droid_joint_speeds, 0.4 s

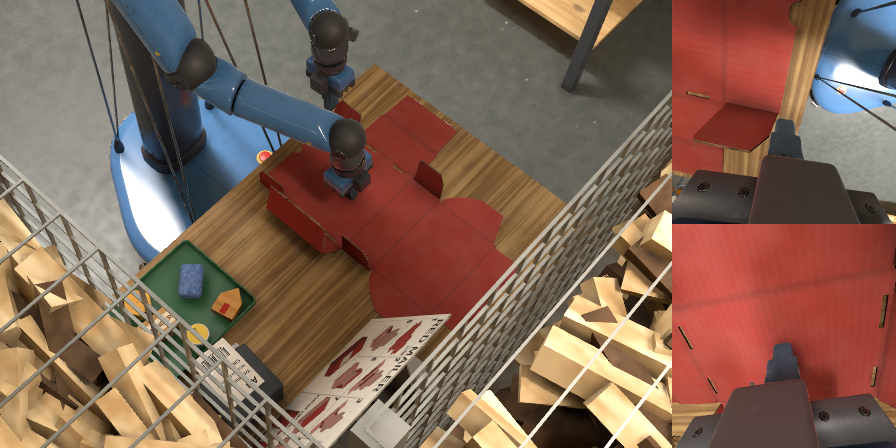R joints -20 19 66 6 -83 19, 513 -27 795, 0 12 -99, 1 -99 -12, 0. L joints -25 -12 108 -2 -92 -65, 346 98 821, 7 0 -100, -100 -1 -7, 0. Torso joints 747. Base. Camera 1129 -846 2503, -30 38 -87, 74 67 4

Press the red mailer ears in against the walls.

[0.00, 0.00, 0.00, 0.00, 0.00, 0.00, 1.00, 0.11, 0.17, 0.10, 0.01, -0.28, -0.11, 1.00, 0.000, 0.000, 0.000, 0.000]
